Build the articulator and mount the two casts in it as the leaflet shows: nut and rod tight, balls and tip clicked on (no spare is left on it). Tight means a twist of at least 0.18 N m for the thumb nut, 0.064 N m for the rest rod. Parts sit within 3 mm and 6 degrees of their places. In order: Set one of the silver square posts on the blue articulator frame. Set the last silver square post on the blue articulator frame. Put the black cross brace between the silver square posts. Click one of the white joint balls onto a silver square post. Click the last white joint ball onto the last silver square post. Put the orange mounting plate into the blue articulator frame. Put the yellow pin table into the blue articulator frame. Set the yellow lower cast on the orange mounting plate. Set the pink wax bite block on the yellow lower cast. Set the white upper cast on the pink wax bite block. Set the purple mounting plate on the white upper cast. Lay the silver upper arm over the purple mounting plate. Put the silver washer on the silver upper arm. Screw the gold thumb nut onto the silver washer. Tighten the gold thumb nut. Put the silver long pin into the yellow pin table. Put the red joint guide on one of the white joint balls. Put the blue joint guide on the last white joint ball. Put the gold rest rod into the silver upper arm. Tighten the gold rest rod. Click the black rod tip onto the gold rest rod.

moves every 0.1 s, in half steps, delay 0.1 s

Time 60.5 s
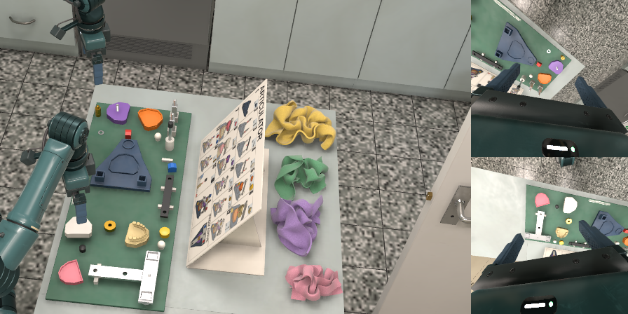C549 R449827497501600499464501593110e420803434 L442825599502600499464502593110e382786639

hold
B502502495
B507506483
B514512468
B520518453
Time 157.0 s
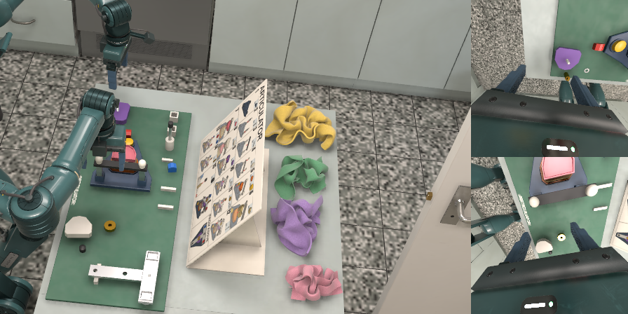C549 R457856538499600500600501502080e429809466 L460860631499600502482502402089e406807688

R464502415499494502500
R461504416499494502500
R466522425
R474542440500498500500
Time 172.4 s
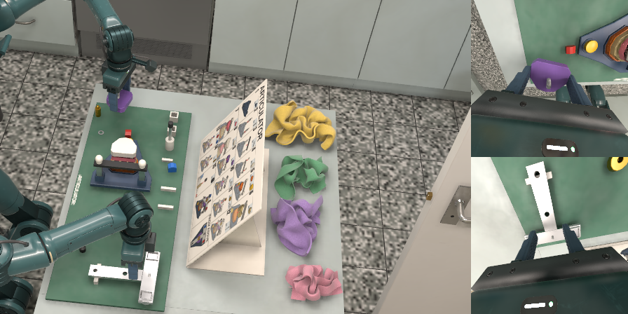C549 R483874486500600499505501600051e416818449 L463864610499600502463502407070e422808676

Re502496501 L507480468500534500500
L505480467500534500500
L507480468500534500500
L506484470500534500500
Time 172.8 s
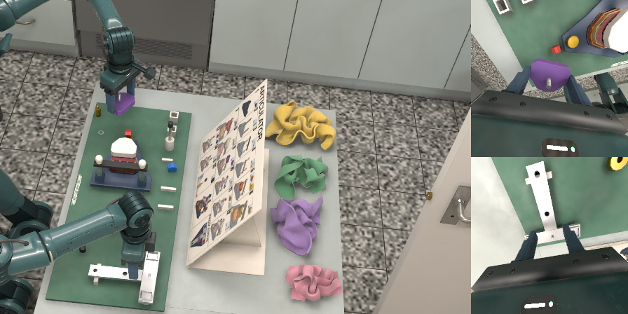C549 R483874486500600499505501600051e416818449 L464860602500600503441502420070e427804671

L507482468498534499500
L506482465498534499500
L504488460500532500500
L506494456500532500500
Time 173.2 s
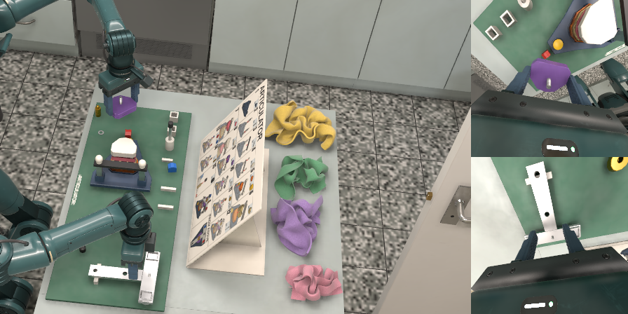C549 R483874486500600499505501600051e416818449 L465857594501600502422502437070e431802665

L507500454500534500500
L507502454500534500500
L505500453500534500500
L506498452500534500500
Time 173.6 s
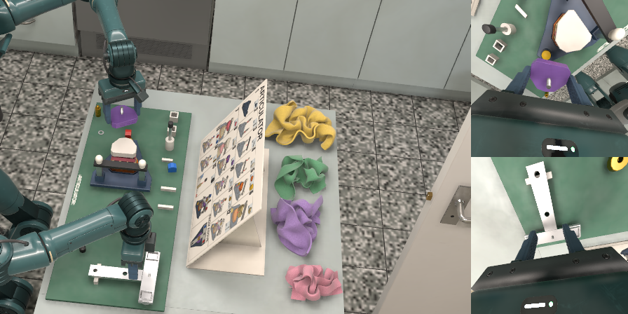C549 R483874486500600499505501600051e416818449 L466857584501600502409502459070e437803656

L506500452500534500500
L505500453498534499500
L507500454498534499500
L507500454500532500500
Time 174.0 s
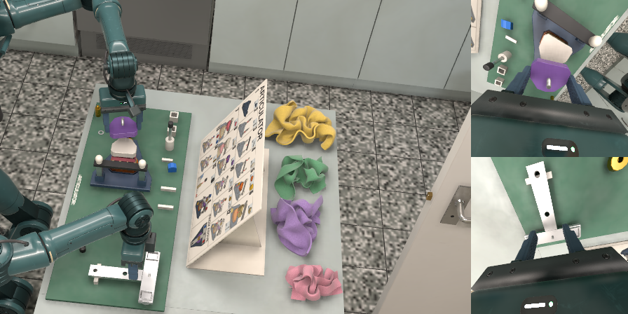C549 R483874486500600499505501600051e416818449 L466857573502600501401502484070e441803647

L507504459500528500500
L505510467500524500500
L502520483498516499500
L501524494498510499500
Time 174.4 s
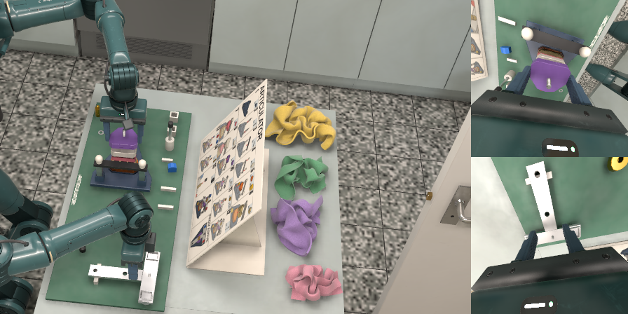C549 R483874486500600499505501600051e416818449 L467859566502600501400502501070e443804641

L500516500500504500500
hold
hold
hold
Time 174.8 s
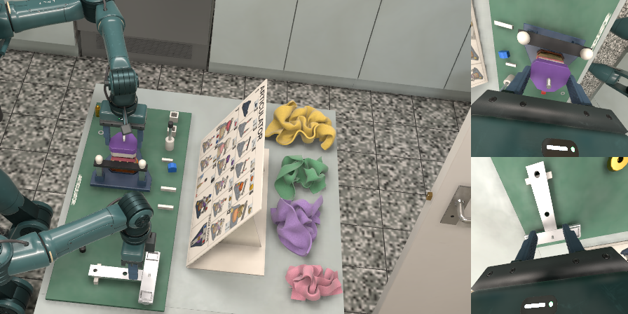C549 R483874486500600499505501600051e416818449 L466861566502600501400502503070e444805641

hold
L500500500
L500502500
L502504501
L501506503
L499506502
L500506500
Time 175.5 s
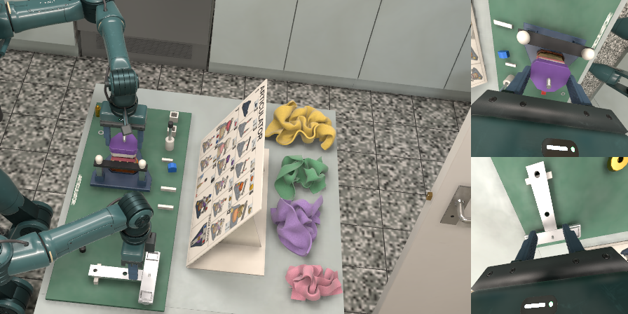C549 R483874486500600499505501600051e416818449 L467862566502600501400502503070e444806641

L500504500
L500504500
L500506500
L500508500
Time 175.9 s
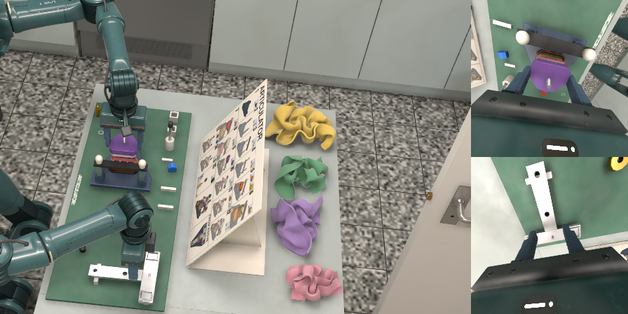C549 R483874486500600499505501600051e416818449 L467863566502600501400502503070e444806641

L500500500
hold
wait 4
L500500500500500500514
hold
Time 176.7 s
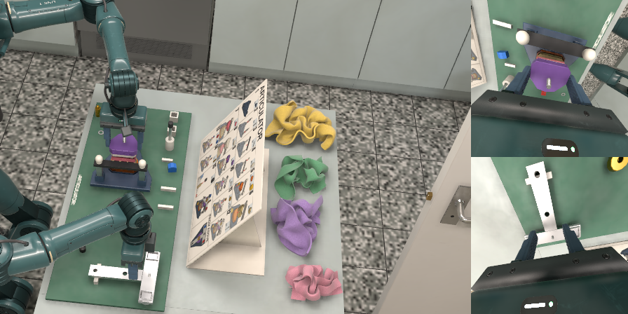C549 R483874486500600499505501600051e416818449 L467863566502600501400502503072e444806641

hold
hold
hold
hold
L500478500
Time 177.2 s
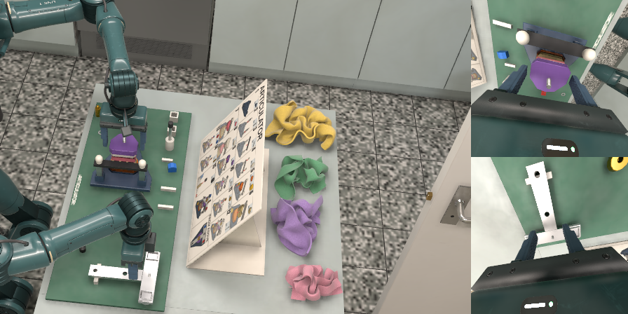C549 R483874486500600499505501600051e416818449 L467863566502600501400502503084e444806641

L499456502500500500460
L496446507500506500460
L491450518500514500460
L486468529500524500460
